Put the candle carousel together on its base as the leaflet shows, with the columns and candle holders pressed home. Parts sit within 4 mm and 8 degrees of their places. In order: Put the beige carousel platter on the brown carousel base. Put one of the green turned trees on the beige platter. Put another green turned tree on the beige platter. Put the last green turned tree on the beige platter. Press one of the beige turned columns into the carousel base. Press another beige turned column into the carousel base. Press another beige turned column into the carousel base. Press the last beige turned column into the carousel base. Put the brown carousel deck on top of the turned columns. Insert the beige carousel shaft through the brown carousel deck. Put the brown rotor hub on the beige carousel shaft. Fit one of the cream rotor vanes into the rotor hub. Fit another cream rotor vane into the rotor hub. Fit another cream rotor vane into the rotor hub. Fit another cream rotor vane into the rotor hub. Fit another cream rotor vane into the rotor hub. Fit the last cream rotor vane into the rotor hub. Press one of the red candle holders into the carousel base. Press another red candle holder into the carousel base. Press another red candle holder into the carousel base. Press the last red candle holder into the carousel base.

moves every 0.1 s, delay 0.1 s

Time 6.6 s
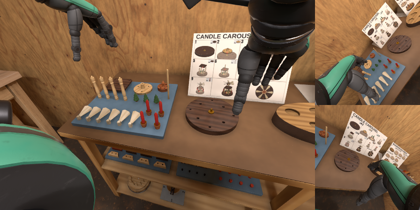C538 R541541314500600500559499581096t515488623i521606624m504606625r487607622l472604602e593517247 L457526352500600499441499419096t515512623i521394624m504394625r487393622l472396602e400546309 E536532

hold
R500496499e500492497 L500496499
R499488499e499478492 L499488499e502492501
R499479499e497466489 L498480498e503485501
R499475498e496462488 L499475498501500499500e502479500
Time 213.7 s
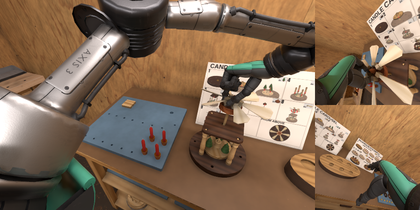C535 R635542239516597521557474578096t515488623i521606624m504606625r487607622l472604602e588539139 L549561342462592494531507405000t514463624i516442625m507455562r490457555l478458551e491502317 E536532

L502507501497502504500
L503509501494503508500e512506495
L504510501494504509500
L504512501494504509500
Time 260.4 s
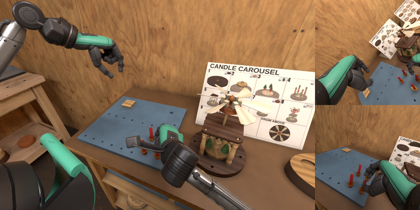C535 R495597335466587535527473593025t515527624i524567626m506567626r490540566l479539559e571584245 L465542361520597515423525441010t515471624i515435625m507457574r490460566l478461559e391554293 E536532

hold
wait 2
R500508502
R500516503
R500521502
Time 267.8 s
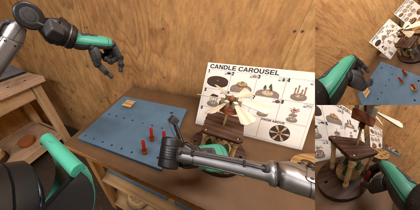C535 R542608325528591531596471498004t516538624i524559625m506554626r490543556l478542551e571550264 L465542361520597515423526441010t515471624i515435625m507457574r490460566l478461559e391554293 E536532

R500512500e499511498
R501514501e499511498
R501511501e499508498
R502509501499499500500t500509498i498493498
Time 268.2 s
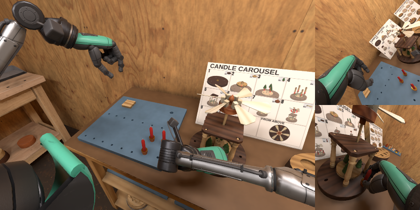C535 R542610325528591532596471498003t517539623i525560625m506556626r490543556l478542551e570553264 L465542361520597516423526441010t515471624i515435625m507457574r490460566l478461559e391553293 E536532

R502505501
R502500501e500493502
R502499501e500492503
Re499495502
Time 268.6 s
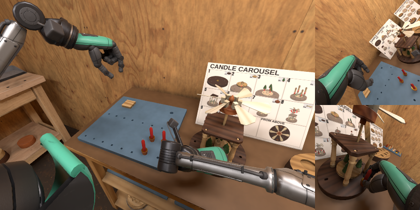C535 R542610325528591531596471499004t517539624i524560626m506555626r490543556l478542551e571551264 L465542361520597515423525441010t515471624i515435625m507457574r490460566l478461559e391554293 E536532

hold
hold
Rt500507498i499495499m500495498
Rt500502499i500498499m500498499
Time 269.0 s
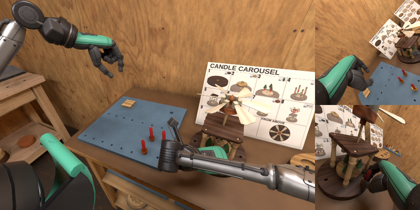C535 R542610325528591531596471499005t516538624i524560626m506555626r490543556l478542551e570550264 L465542361520597515423525441010t515471624i515435625m507457574r490460566l478461559e391554293 E536532

Rt500499500i500501500m500501500
Rt500499500i500501500m500502500
Rt500498500i500502500m500503500
Rt500497500i500503500m500503500
Rt500493500i500506499m500508499r500499501l500499501
Rt499486500i499510499m500513499r500499502l500500503
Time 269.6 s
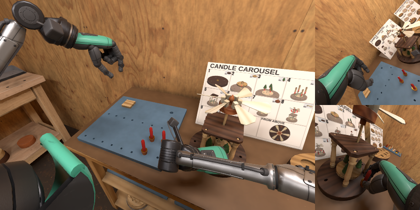C535 R542610325528591531596471499011t516535624i524564626m506559626r490543556l478542551e570550264 L465542361520597515423525441010t515471624i515435625m507457574r490460566l478461559e391554293 E536532

Rt499485501i499508500r500498506l500499504
Rt499492500i500504500r500499504l501497504
Rr500497505l501498505
Rt500501500i500499500r500498503
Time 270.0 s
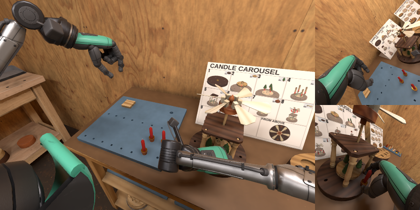C535 R542610325528591531596471499033t515523624i524571625m506570625r490540561l479539556e570550264 L465542361520597515423525441010t515471624i515435625m507457574r490460566l478461559e391554293 E536532

R500499499r500499503
R501495493500497500500r500500502l500500502
R501489486501494500500e515488496
R496482481501489501500r500501502e518483495
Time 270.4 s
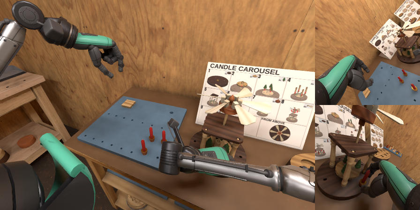C535 R542607322526591533596471503032t515523624i524570625m506570625r490539564l478539559e574548263 L465542361520597515423525441010t515471624i515435625m507457574r490460566l478461559e391553293 E536532

R488477481501484501500e517483494
R476476489501478500500e512492495
R466477499502474501500e507497497
R462481510502470502500
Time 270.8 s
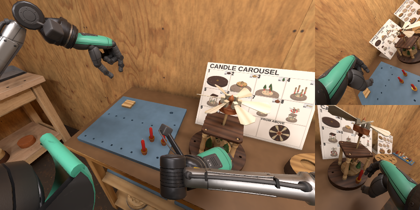C535 R532597317513590541590472532032t515523624i524570625m506570625r490540566l478539560e579543261 L465542361520597515423525441010t515471624i515435625m507457574r490460566l478461559e391554293 E536532

R461485520502466502500
R463490526502465502500
R466493531503465503500
R470498539502465504500
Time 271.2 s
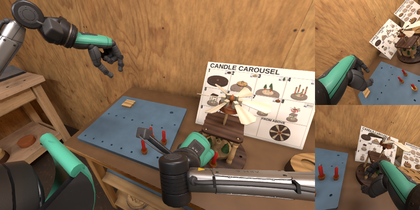C535 R515592328489589544564472572032t515523624i524570625m506570625r490540566l478539560e582538260 L465542361520597515423525441010t515471624i515435625m507457574r490460566l478461559e391553293 E536532

R473502544501466504500
R478504545502470503500e500500500
R484506542502476503500e493500504
R490507534501483503500
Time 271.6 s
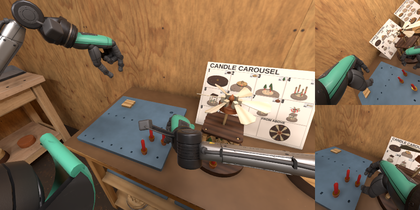C535 R503594346468588535527473592032t515523624i524570625m506570625r490540566l478539560e581538260 L465542361520597515423525441010t515471624i515435625m507457574r490460566l478461559e391553293 E536532

R495505524501490502500e494509503
R499503512501496501500e497509501
Re499505500
R501500501
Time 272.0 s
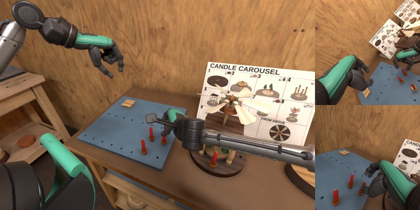C535 R502596353464587532519473594032t515523624i524570625m506570625r490540566l478539560e579541261 L465542361520597515423525441010t515471624i515435625m507457574r490460566l478461559e391554293 E536532

hold
R500502500t500502500i500497500m500498500
R500509500t500503500i500498500m500499500e500512499
R500517500499500500500t500508499i500496499m500497499r500500498l501500498e500524497
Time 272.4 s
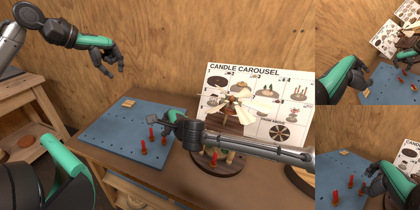C535 R502598353464587532519473594029t516525624i524568625m506569625r490540566l478539560e579543261 L465542361520597515423525441010t515471624i515435625m507457574r490460566l478461559e391554293 E536532

R500522500t499500500i500499500m501500500r499500500l501500500e499530495
R500523500t500503500i500498500m500498500e498529495
R500520500t500498501i500500501m500499501r500500501l500500501
R500513499t500503500i500499500m500499500
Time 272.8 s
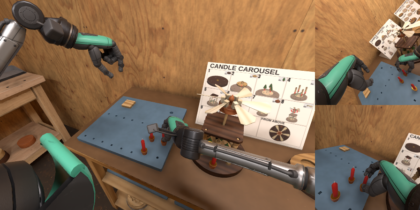C535 R502607353464588532519474595024t515528624i524567625m506568625r490540566l479539560e578554260 L465542361520597515423525441010t515471624i515435625m507457574r490460566l478461559e391553293 E536532

R500505500t500498500i500501500
hold
Rt500498500
R500500499
Rt500503500i500497500m500498500
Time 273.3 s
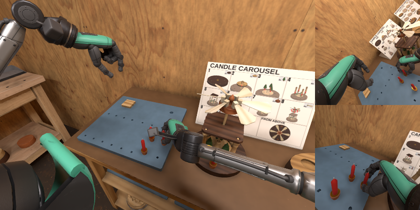C535 R502608353464588532519474595026t515526624i524567625m507567625r490540566l479539560e578555259 L465542361520597515423525441010t515471624i515435625m507457574r490460566l478461559e391553293 E536532

Rt500505500i500495500m500496500
R500500499i500495500m500496500
Rt500504500i500495500m500496500
Rt500504500i500495500m500496500
